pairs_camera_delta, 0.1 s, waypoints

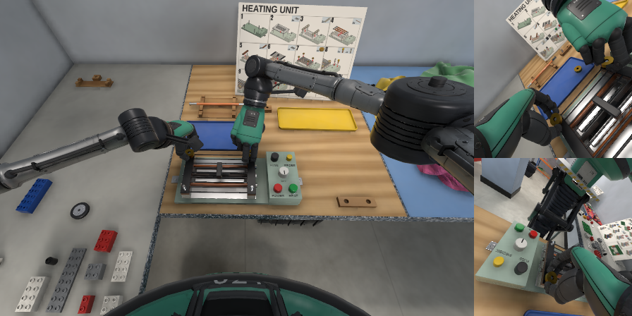R 42 -14 612, -1 57 82, -28 79 -55, 17, tips 16 31 124, 23 62 125, 6 64 125, -10 43 56, -22 42 51. L -137 -16 612, 0 58 82, -28 78 -56, 17, tips 15 -30 124, 24 -64 125, 5 -62 125, -10 -43 56, -22 -42 51. Base. Head 0 52. Camera 1363, 0 -57 -82

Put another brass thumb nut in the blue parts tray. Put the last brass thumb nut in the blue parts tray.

R: position x=-2 y=+0 z=+0 rotation rx=+0.0 ry=-15.3 rz=-23.0 grip=-15 thumb thumb_x=+0 thumb_y=+25 thumb_z=-10 index index_x=-2 index_y=-11 index_z=-4 middle middle_x=-1 middle_y=-12 middle_z=-5 ring ring_x=+0 ring_y=+0 ring_z=+0 little little_x=+1 little_y=-1 little_z=+1 | L: position x=+0 y=+0 z=+1 rotation rx=+0.4 ry=-16.0 rz=-22.4 grip=-15 thumb thumb_x=+3 thumb_y=-20 thumb_z=-7 index index_x=-2 index_y=+12 index_z=-4 middle middle_x=+0 middle_y=+8 middle_z=-4 ring ring_x=+0 ring_y=+0 ring_z=+0 little little_x=+1 little_y=+2 little_z=+2 | base forward=+0 left=+0 turn_left=+0.0 | head pan=+0.0 tilt=-0.4
